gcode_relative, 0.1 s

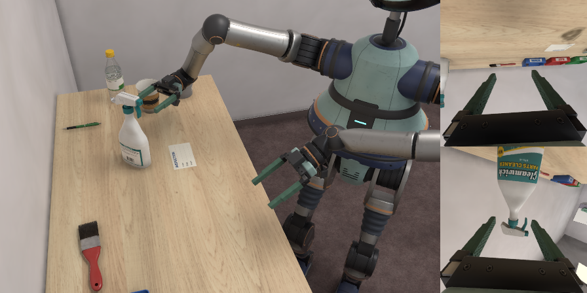R 388 -621 184, 100 -5 0, 5 100 0, 80. L 519 -134 159, 69 -50 -53, 59 81 0, 80. Camera 1237 153 969, -66 -39 -65, -51 86 0

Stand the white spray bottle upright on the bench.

G4 P0
